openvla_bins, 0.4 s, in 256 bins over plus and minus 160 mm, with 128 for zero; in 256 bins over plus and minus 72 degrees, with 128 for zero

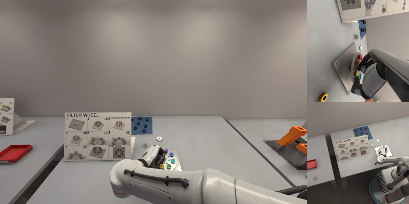R 58 354 561, 70 60 39, -10 -46 88, 13, tips 24 41 154, 25 87 156, 9 62 96, -14 59 85, -31 57 78. Base. Camera 629, 0 -88 -47

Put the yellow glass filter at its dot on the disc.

128 126 127 128 128 128 30 128 127 128 128 129 128 128 128 128 128 128 128 128 128 128 128 128 128
